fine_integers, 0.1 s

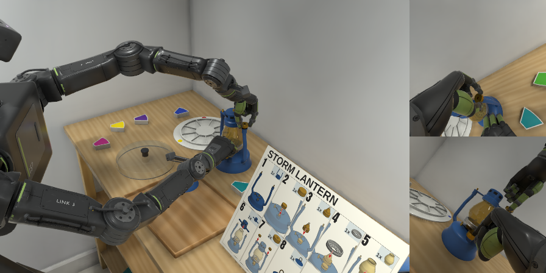R 621 214 68, 43 55 -72, 45 56 70, 0, tips 21 44 81, 17 48 125, 6 44 74, -10 40 66, -22 38 60. L 679 198 188, 0 0 -100, -82 -57 0, 5, tips 9 -32 124, 23 -60 125, 7 -44 73, -10 -41 65, -22 -40 59. Base. Camera 483 -962 870, 5 85 -53, 100 -7 -2
62127,21369,6828,8950,25489,10370,0,2114,4371,8060,1707,4817,12464,578,4387,7428,-1018,4030,6624,-2205,3844,5984,67934,19821,18790,27794,-14624,23,493,886,-3203,12433,2254,-6004,12513,660,-4388,7332,-1019,-4072,6537,-2188,-4014,5906,0,0,0

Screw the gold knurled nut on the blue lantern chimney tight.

62239,21105,5138,9092,25596,10041,0,2111,4385,8062,2027,3331,11830,577,4387,7420,-1033,3952,6653,-2178,3908,6028,68047,20052,18648,27803,-14607,-1,0,886,-4903,12133,2371,-4754,12122,652,-4425,7270,-1021,-4073,6508,-2169,-4016,5911,-2,3,5
